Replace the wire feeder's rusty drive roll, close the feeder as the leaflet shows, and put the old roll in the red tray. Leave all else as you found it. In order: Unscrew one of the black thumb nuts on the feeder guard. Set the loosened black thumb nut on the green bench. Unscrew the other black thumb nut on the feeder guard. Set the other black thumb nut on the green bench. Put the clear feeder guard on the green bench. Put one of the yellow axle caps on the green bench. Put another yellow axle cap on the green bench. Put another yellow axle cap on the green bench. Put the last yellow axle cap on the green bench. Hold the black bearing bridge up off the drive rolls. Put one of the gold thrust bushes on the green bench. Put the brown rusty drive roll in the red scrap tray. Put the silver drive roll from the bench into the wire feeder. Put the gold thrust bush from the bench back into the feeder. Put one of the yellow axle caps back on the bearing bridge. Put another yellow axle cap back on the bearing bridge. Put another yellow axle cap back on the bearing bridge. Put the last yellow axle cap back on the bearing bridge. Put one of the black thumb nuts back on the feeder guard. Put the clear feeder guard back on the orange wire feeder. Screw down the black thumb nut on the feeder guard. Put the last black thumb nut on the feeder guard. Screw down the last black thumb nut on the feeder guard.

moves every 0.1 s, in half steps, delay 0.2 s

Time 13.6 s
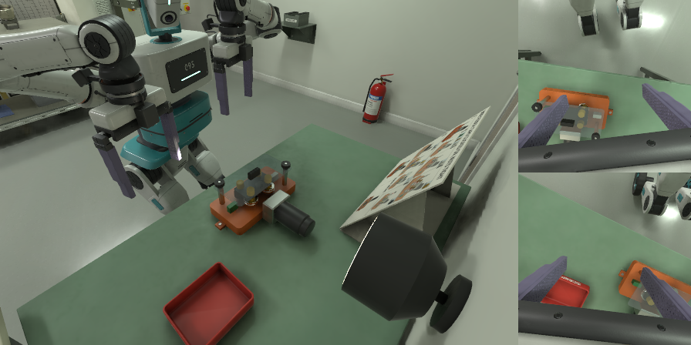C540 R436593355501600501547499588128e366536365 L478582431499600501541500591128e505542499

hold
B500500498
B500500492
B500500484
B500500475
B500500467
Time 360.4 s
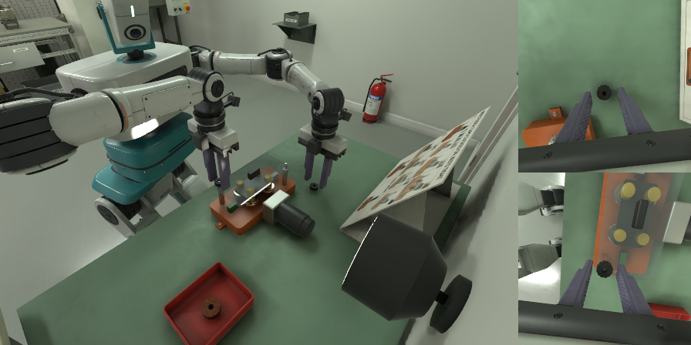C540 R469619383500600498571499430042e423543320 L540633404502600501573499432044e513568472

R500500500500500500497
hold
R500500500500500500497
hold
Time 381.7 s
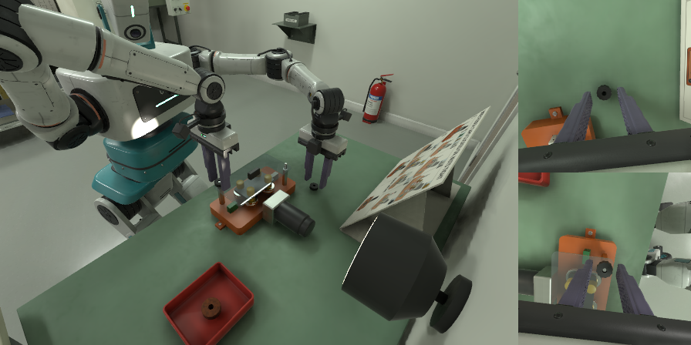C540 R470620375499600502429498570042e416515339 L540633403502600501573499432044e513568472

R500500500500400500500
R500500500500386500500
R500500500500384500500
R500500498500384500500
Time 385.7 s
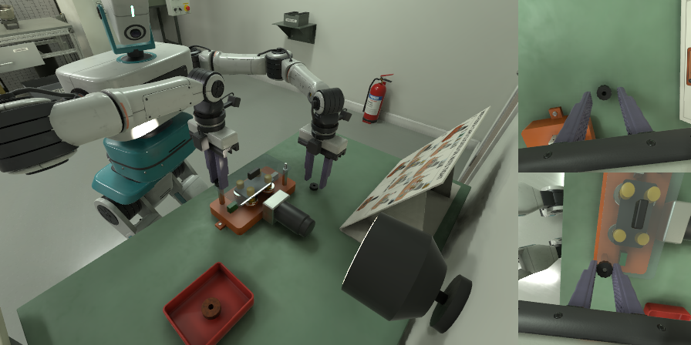C540 R469620384500600498566499425027e423542321 L540633404502600501573499432044e513568472

R500500500500578500500
R500500500500578500500
R500500500500578500500
R500500500500578500500
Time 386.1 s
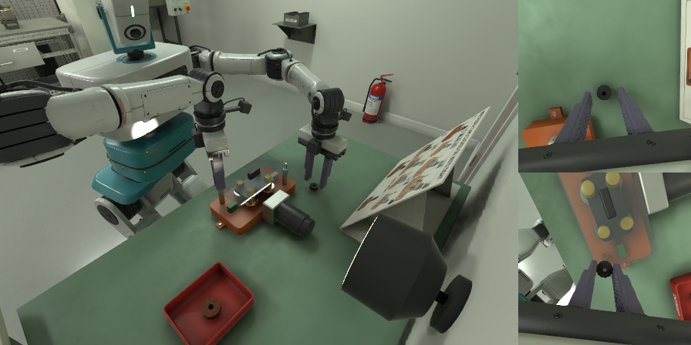C540 R472620383499600499514499401027e423539322 L540633404502600501573499432044e513568472

R500500500500578500500
R500500500500576500500
R500500500500576500500
R500500500500578500500
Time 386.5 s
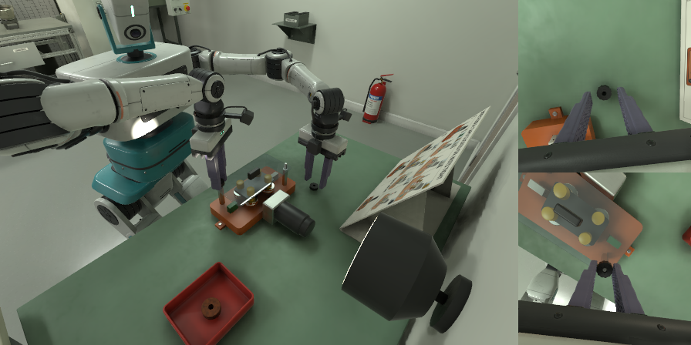C540 R473620381499600499456499410027e422536323 L540633403502600501573499432044e513568472

R500500500500578500500
R500500500500578500500
R500500500500576500500
R500500500500576500500
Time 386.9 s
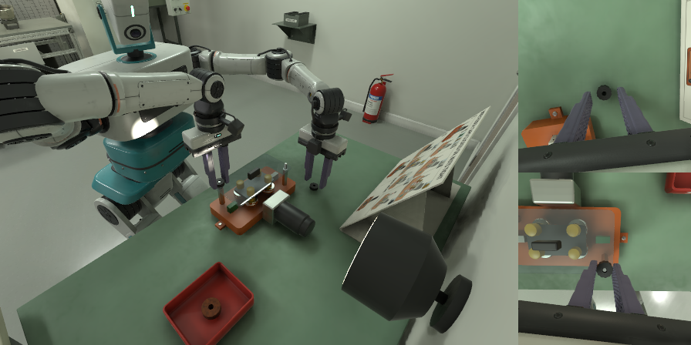C540 R474620379498600500413499451027e421533325 L540633404502600501573499432044e513568472

R500500500500578500500
R500500500500578500500
R500500500500578502500
R500500500500576502500
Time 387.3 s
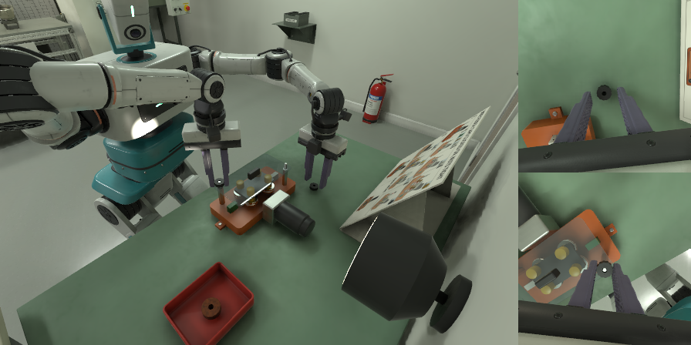C540 R473620377499600501400499509027e420529327 L540633404502600501573499432044e513568472

R500500500500558500500
R500500500500534500500
R500500500500520500500
R500500500500518500500
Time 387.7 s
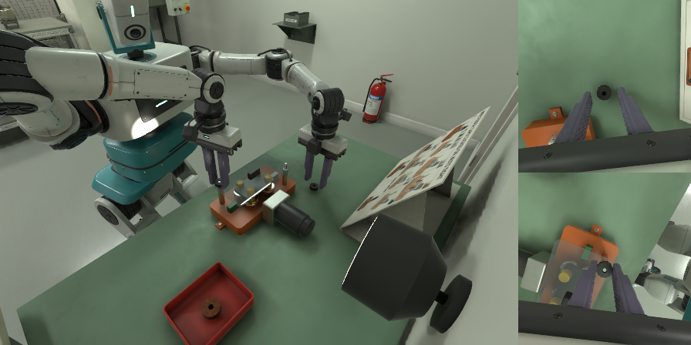C540 R471620375499600502416498555027e419526329 L540633404502600501573499432044e513568472

R500500500500518500500
R500500500500516500500
R500500500500514500500
R500500500500510500500
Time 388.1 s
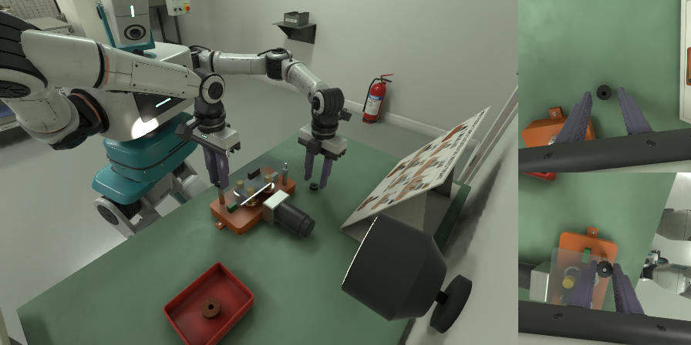C540 R470620375499600502425498566027e417518335 L539633404502600501573499432044e513568472

hold
hold
R500500500500500500515
hold
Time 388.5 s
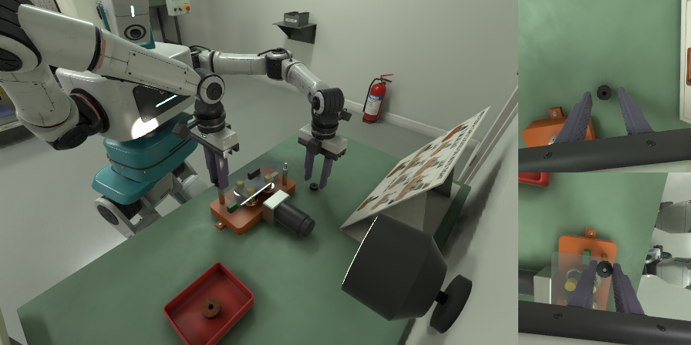C540 R470620375500600502429498570027e416515338 L540633403502600501573499432044e513568472

hold
hold
hold
hold
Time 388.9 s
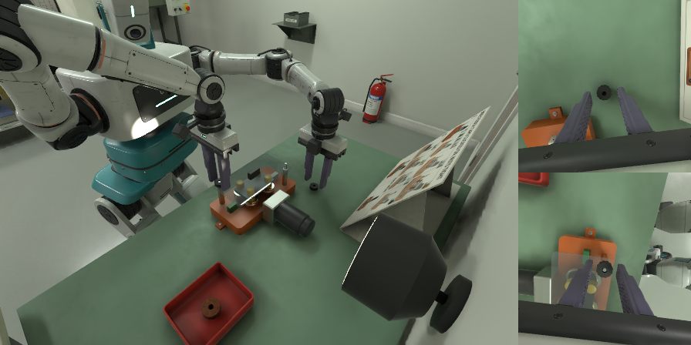C540 R470620375500600502429498570042e416515338 L539633403502600501573499432044e513568472

R500500500500488500500
R500500500500446500500
R500500500500404500500
R500500500500386500500
R500500500500384500500
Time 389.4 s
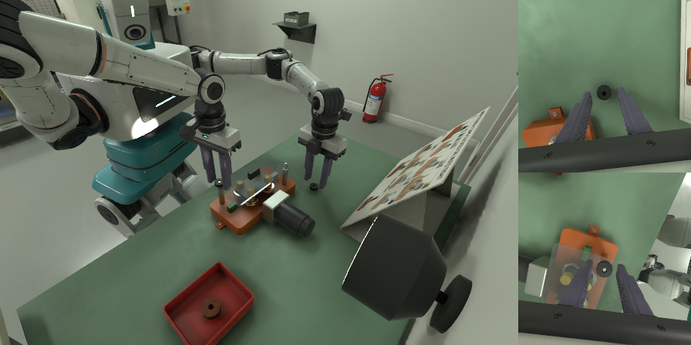C540 R472620376499600502407498537042e417519335 L540633404502600501573499432044e513568472

R500500498500384500500
R500500498500384498500
R500502500500384498500
R500502502500384500500
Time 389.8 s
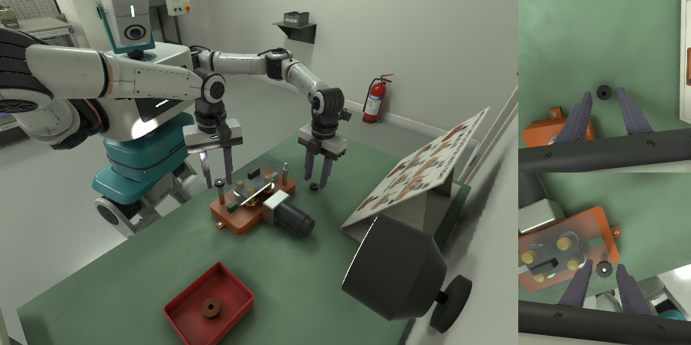C540 R474620379498600500413498451042e420528328 L540633403502600501573499432044e513568472

R500500500500384500500
R500500500500384500500
R500500500500384500500
R502500500500384500500
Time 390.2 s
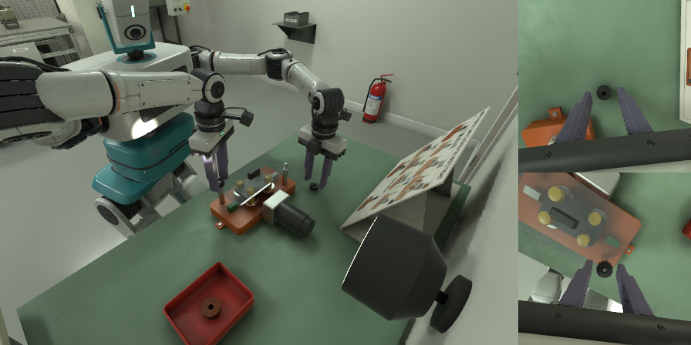C540 R472620382499600499484498401042e422535324 L540633403502600501573499432044e513568472

R500500500500384500500
R500500500500396500500
R500500500500438500500
hold
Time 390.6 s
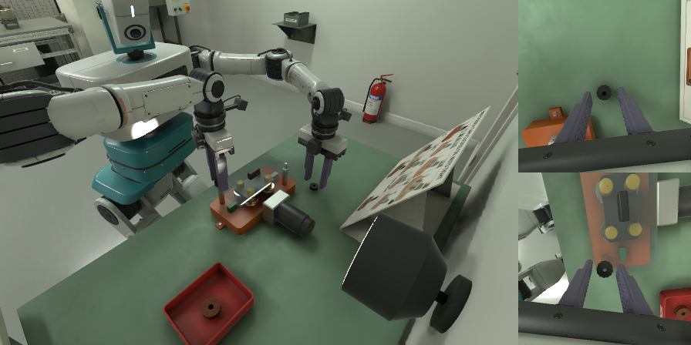C540 R469620384500600498565498424042e424542321 L540633404502600501573499432044e513568472

R500500500500498500500
hold
hold
R500500500500500500497
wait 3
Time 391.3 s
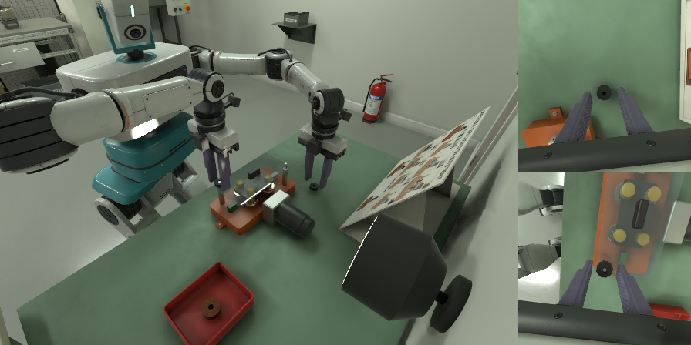C540 R469620383501600498571498430042e424543321 L540633404502600501573499432044e513568472

R500500500500500500497
hold
R500500500500500500497
hold
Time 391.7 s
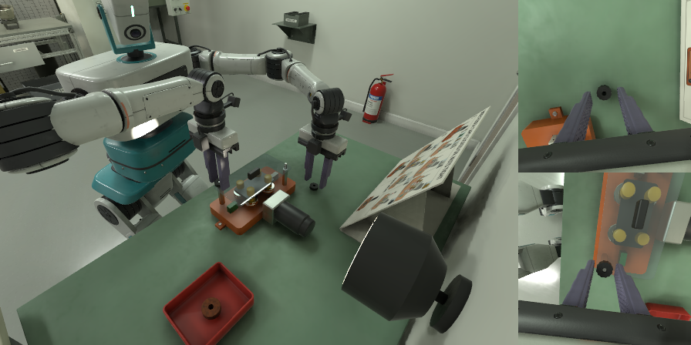C540 R469620383501600498571498430036e424543321 L540633403502600501573499432044e513568472

R500500500500500500497
hold
R500500500500500500497
hold
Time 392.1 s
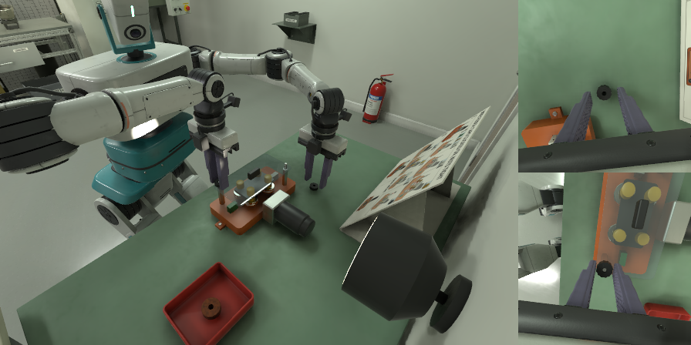C540 R469620383501600498571498430030e424543321 L540633403502600501573499432044e513568472

R500500500500500500497
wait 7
R500500500500508500500
R500500500500536500500
R500500500500564500500
